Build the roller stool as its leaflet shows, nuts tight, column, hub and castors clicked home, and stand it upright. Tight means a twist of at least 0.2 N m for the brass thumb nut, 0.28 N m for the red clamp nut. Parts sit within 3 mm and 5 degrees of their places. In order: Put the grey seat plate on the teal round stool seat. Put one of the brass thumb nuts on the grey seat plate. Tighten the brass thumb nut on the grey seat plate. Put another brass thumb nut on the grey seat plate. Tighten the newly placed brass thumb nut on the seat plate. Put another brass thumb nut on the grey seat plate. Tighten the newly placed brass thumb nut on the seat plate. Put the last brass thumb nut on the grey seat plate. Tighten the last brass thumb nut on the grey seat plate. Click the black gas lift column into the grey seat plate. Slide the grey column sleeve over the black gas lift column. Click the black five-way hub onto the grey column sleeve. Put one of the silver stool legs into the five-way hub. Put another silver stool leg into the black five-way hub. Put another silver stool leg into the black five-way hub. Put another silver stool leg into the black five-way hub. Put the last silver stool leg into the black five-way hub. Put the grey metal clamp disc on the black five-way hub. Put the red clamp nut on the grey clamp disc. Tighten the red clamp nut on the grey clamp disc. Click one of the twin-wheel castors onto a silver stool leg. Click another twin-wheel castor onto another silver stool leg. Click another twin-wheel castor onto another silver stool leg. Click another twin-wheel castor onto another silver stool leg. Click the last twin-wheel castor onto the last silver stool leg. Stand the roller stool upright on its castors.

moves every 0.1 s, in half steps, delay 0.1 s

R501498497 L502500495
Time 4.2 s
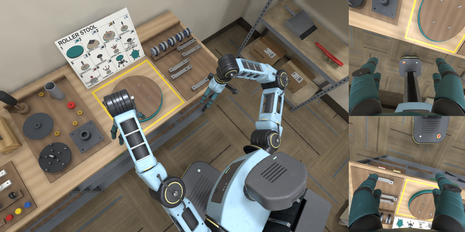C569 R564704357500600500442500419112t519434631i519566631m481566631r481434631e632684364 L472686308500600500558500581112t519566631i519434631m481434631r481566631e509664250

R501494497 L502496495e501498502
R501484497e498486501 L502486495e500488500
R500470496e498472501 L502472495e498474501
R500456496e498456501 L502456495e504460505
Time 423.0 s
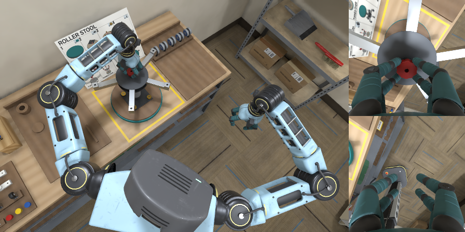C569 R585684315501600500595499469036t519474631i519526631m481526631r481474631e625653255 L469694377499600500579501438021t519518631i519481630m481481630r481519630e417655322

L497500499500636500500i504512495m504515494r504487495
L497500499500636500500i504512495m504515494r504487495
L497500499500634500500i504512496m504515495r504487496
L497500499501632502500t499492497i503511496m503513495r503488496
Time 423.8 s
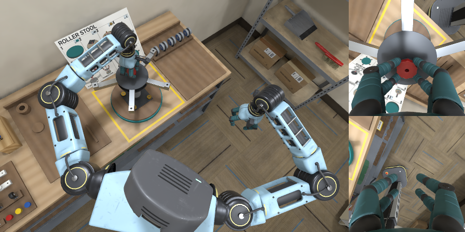C569 R585684315501600500595499469036t519474631i519526631m481526631r481474631e625653255 L469694377499600500485500401024t519520631i519480630m481479630r481520631e417655322

L499502498502350499500t500509500i500490500m500491500r500509500
L499502498502346499500t499510500i500489500m500491500r500510500
L501500497502346499500t499506500i500493500m500495500r500507500
L499500496502346499500i500498500r500502500
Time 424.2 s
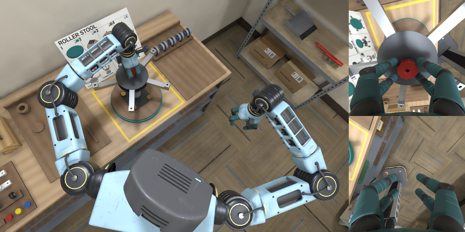C569 R585684315501600500595499469036t519474631i519526631m481526631r481474631e625653255 L468695377499600500557501418040t519528631i519472631m481472630r481528631e417655322

L499500496502346499500t500499500
L499500496502346499500
L499500498502346499500
L499500498502346499500
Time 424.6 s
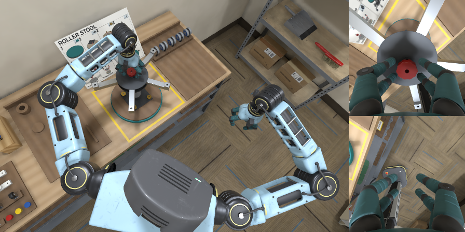C569 R585684315501600500595499469036t519474631i519526631m481526631r481474631e625653255 L468695377499600500600501504044t519530631i519470630m481470630r481530631e417655322

L499498498502346499500e502492499
L499498498502346499500
L499498496502346499500
L499498496501346497500
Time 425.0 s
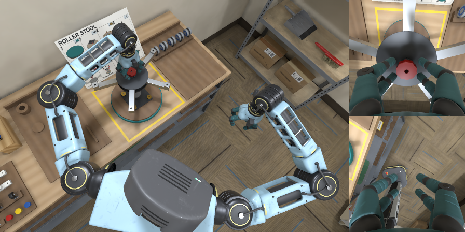C569 R585684315501600500595499469036t519474631i519526631m481526631r481474631e625653255 L469695377499600501568500573044t519530631i519470630m481470630r481530631e417654322

L499500496501346497500
L499500498499346498500
L499500498500346500500
L499498498500346500500
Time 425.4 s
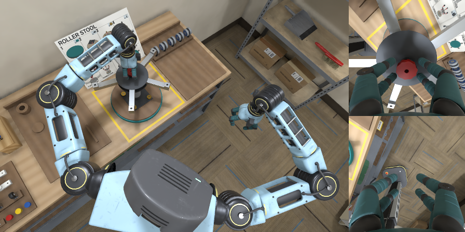C569 R585684315501600500595499469036t519474631i519526631m481526631r481474631e625653255 L469695377500600500474499597043t519530631i519470630m481470630r481530631e417654322

L499498498500346500500
L499498498502346499500t500498500i500502500m500501500r500498500
L499500496502344499500t500488500i500511500m500511500r500488500
L499500496501346497500
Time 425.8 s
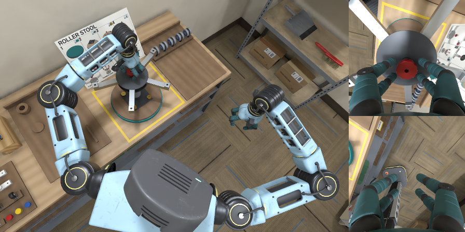C569 R585684315501600500595499469036t519474631i519526631m481526631r481474631e625653255 L469695377499600500408499540041t519529631i519471631m481471630r481529631e417654322

L499498496501382497500t500489500i500511500m500511500r500488500e500496500
L499498498499430498500t500501500i500499501m500504501r500501500
Lt500498499i500502500m500502500r500497499
Lt500494497i500508497m500507497r500492497
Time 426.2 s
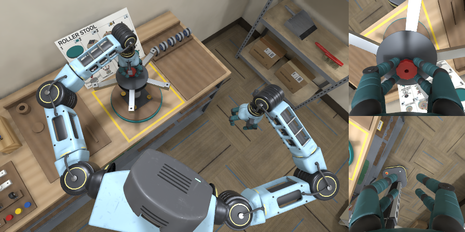C569 R585684315501600500595499469036t519474631i519526631m481526631r481474631e625653255 L469695377500600500402500478027t519521632i519478631m481479631r481521631e417654322

Lt500490497i500512496m500510496r500488496
Lt500492498i500509497m500508497r500490497
L499498498500514500500
L499498498500558500500
